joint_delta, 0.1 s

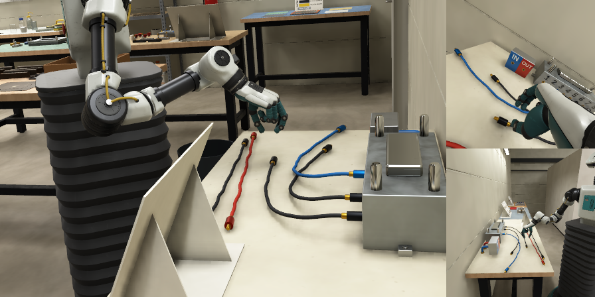R joints -20 37 130 6 -73 59, 367 -357 108, 14 9 -99, 85 -53 7, 27, tips 15 26 124, 24 68 126, 6 68 125, -10 40 66, -21 39 60. Torso joints 447. Base. Camera -146 -1771 521, 25 92 -29, 95 -28 -9

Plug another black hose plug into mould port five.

R497495491499513492501t500500501m500501500l499500500 B500500500
